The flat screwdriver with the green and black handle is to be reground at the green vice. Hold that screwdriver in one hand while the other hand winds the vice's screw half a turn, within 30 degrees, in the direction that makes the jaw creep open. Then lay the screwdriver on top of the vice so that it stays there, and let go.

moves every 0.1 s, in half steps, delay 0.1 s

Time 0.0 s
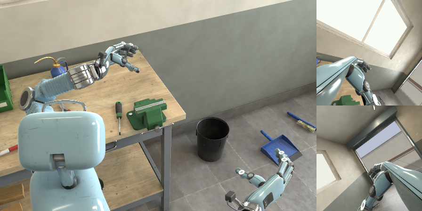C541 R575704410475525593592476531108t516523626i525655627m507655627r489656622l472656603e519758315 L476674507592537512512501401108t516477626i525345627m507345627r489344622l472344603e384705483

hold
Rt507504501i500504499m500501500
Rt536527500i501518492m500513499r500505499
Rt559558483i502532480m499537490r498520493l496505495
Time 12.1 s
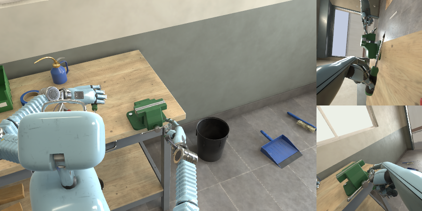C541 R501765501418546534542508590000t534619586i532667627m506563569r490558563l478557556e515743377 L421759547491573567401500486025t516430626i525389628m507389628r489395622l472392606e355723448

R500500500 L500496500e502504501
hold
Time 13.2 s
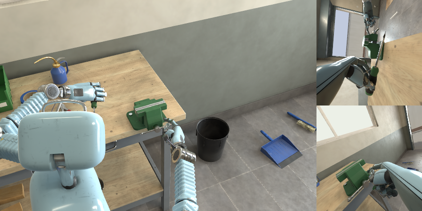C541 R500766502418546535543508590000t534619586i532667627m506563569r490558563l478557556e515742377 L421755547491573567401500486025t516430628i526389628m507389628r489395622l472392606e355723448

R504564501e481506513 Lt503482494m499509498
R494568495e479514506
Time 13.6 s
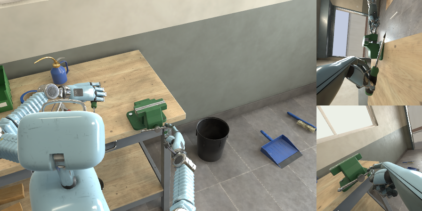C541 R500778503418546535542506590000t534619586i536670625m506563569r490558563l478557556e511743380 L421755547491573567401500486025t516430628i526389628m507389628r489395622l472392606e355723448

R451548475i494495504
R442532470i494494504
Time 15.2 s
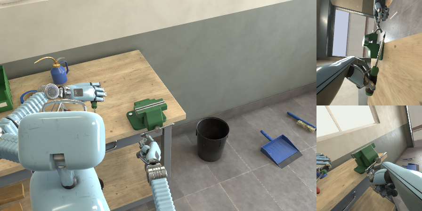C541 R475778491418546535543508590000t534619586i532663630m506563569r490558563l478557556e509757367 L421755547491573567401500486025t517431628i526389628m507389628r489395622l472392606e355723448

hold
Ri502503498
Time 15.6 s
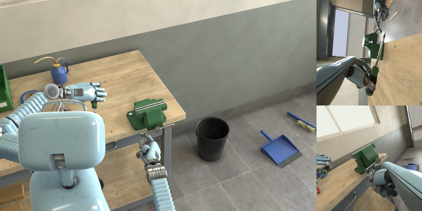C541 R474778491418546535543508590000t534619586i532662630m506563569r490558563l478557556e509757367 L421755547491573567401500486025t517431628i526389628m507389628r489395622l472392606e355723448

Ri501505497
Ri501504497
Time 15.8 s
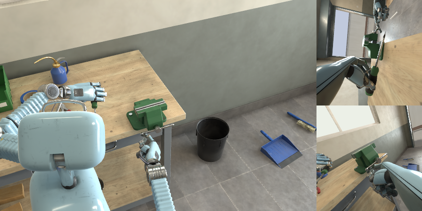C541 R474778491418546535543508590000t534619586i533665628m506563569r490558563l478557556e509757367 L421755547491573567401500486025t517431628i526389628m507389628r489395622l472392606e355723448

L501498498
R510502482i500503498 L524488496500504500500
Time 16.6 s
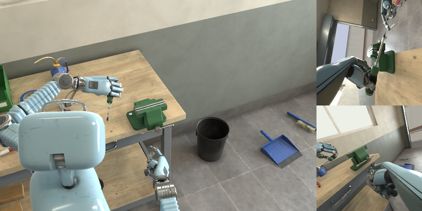C541 R484779470419547535544508590000t534619586i532668627m506563569r490558563l478557556e515760348 L444743544504574567400500506025t517431628i526389628m507389628r489395622l472392606e360719459

R536500416 L596462488498524499500e545474558
R530502429 L597472490498524499500
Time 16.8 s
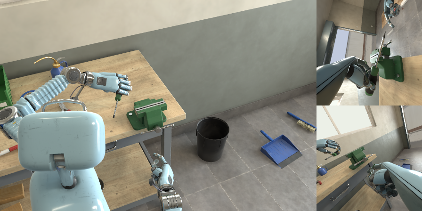C541 R488779463419546535543507590000t534619586i532666627m506563569r490558563l478557556e519759338 L452740543508575566401500513025t517431628i526389628m507389628r489395622l472392606e365715466

R525502442 L600484489497526500500
R515502463 L596496488498526499500
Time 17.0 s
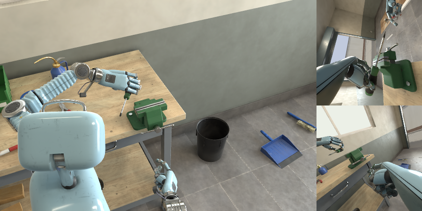C541 R492779453419546535543508590000t534619586i532666627m506563569r490558563l478557556e522757330 L466737542516576564403500525025t517431628i526389628m507389628r489395622l472392606e370713472

L589504491498522499500
R500500497 L575512492500518500500e550488537
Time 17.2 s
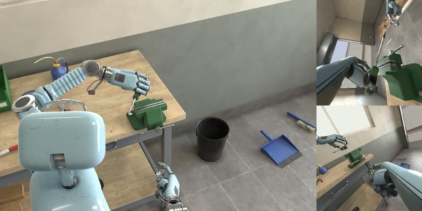C541 R493780450419546535543508590000t534619586i532666627m506563569r490558563l478557556e524755326 L477737540522576561406500534025t517431628i526389628m507389628r489395622l472392606e377712478

Re509492502 L558516493500516500500
L541522495498512499500
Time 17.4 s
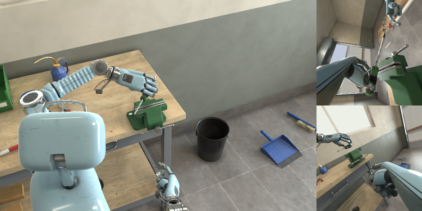C541 R493780450418546535543508590000t534619586i532666627m506563569r490558563l478557556e524755325 L485739539525576559408500540025t517431628i526389628m507389628r489395622l472392606e383710482

L525526495500506497500
L513532497t502481494i497515497m500507499
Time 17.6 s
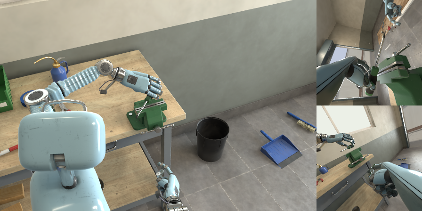C541 R493780450418546534543508590000t534619586i532666627m506563569r490558563l478557556e525754326 L489741539528577558410500543025t517431628i526389628m507389628r489395622l472392606e387710484

L504528498500502500500
L501516498
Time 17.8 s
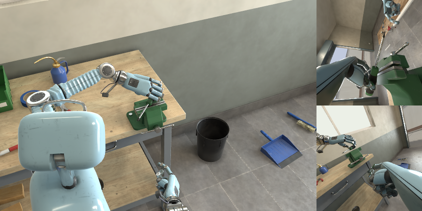C541 R493780450418546534543508590000t534619586i532666627m506563569r490558563l478557556e525754326 L490744539529576558410500544025t517430628i525389628m507389628r489395622l472392606e388712485

hold
hold
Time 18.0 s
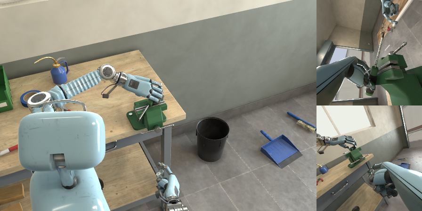C541 R493780450418546534543508590000t534619586i532666627m506563569r490558563l478557556e525754326 L490746539529576558410500544025t517430628i524388628m507389628r489395622l472392606e388714485

L498500499
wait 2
L498500499
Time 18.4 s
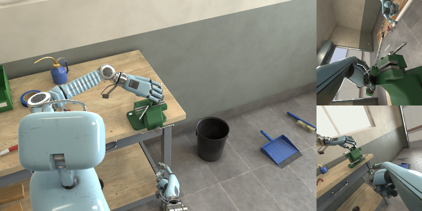C541 R493780450418546534543508590000t534619586i532666627m506563569r490558563l478557556e525754326 L490746539529576558410500544025t517430628i524388628m507389628r489395622l472392606e388714485

hold
L498500499
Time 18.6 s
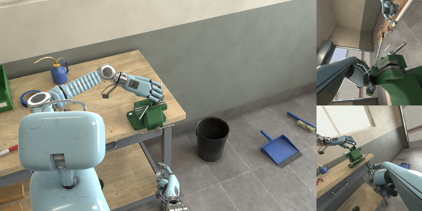C541 R493780450418546535543508590000t534619586i532666627m506563569r490558563l478557556e525754326 L490746539529576558410500544025t517430628i524388628m507389628r489395622l472392606e388714485

hold
L498500499
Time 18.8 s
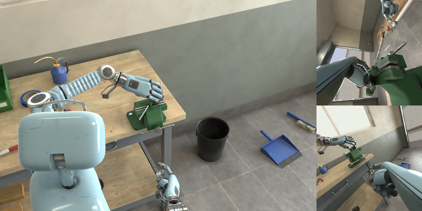C541 R493780450418546535543508590000t534619586i532666627m506563569r490558563l478557556e525754326 L490746539529576558410500544025t517430628i524388628m507389628r489395622l472392606e388714485

Lt501490497i499510498m500505499
Lt500497500i500502500m500501500
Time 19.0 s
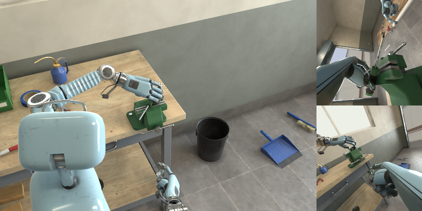C541 R493780450418546535543508590000t534619586i532666627m506563569r490558563l478557556e525754326 L490746539529576558410500544025t517430628i524388628m507389628r489395622l472392606e388714484

Lt500501500i500499500m500498500r500498500l500498500
Lt500503499i500496500m500496500r500496500l500496500
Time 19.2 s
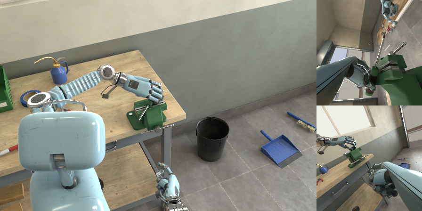C541 R493780450418546535543508590000t534619586i532666627m506563569r490558563l478557556e525754326 L490746539529576558410500544027t517432629i524388628m507389628r489395622l472392606e388714484

R500500500 Lt500505501i500494500m500493500r500491500l500491500
Lt500519498i500480499m500486501r500485501l501484500
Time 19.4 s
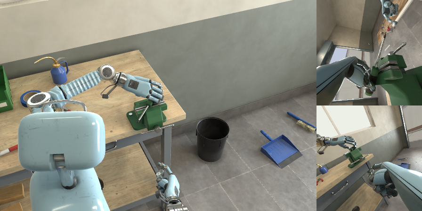C541 R493780450418546535543508590000t534619586i532666627m506563569r490558563l478557556e525754326 L490746539529576558410500544031t517433628i524385628m507386628r489392622l472389606e388714484

Lt500516499i500485500m500485500r500485501l500483500
Lt500508498i500494499m500493499r500488499
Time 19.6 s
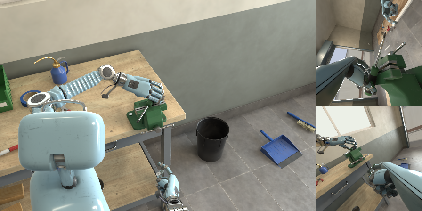C541 R493780450418546534542508590000t534619586i532666627m506563569r490558563l478557556e525754326 L490746539529576558410500544054t516445629i524373628m507377628r489382623l472378606e388714484

Li500503500l500495500
Lr500497499
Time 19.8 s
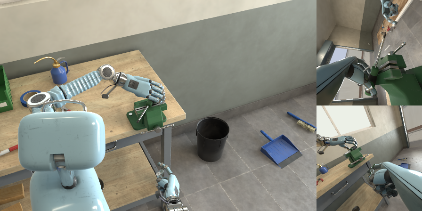C541 R493780450418546534542508590000t534619586i532666627m506563569r490558563l478557556e525754326 L490746539529576558410500544061t516449628i524371627m507373627r489375623l472371606e388714484

L500492500
L501474498
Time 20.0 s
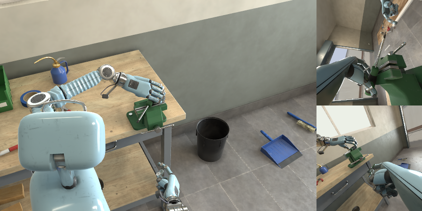C541 R493780450418546534542508590000t534619586i532666627m506563569r490558563l478557556e525754326 L490746539529576558410500544059t516448628i524373628m507373627r489373622l472370606e388714484

L499450502
L494430508
